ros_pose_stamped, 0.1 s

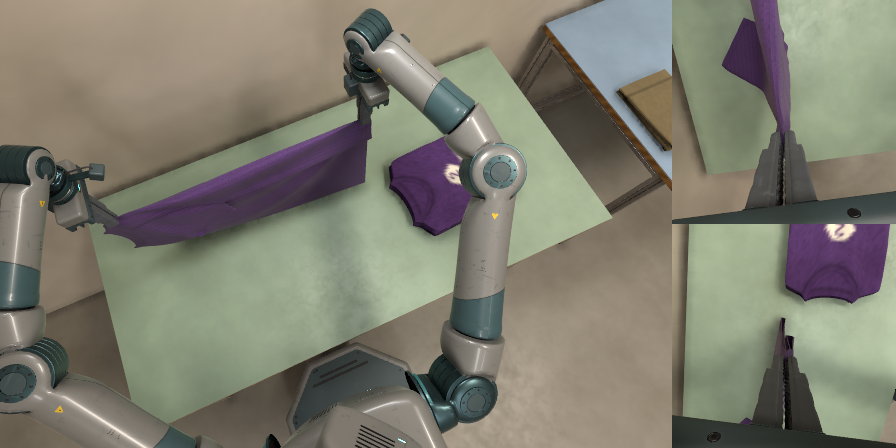R 704 -311 394, 0 0 -100, -100 -1 0, 4. L 698 321 394, 1 0 -100, -100 -1 -1, 4. Base. Camera 200 -48 1234, 32 -10 -94, -40 -92 -3
right_pose: {position: {x: 0.7044, y: -0.3106, z: 0.3936}, orientation: {x: 0.711, y: -0.704, z: 0.001, w: 0.002}}
right_gripper: {position: 0.0036}
left_pose: {position: {x: 0.6977, y: 0.3208, z: 0.3945}, orientation: {x: -0.710, y: 0.704, z: -0.001, w: 0.003}}
left_gripper: {position: 0.0038}
base: {forward: 0.0000, left: 0.0000, turn_left: 0.000}

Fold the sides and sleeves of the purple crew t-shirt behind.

right_pose: {position: {x: 0.7006, y: -0.3110, z: 0.3897}, orientation: {x: 0.711, y: -0.704, z: 0.001, w: 0.002}}
right_gripper: {position: 0.0007}
left_pose: {position: {x: 0.6939, y: 0.3205, z: 0.3905}, orientation: {x: -0.710, y: 0.704, z: -0.001, w: 0.003}}
left_gripper: {position: 0.0004}
base: {forward: 0.0000, left: -0.0002, turn_left: -0.001}
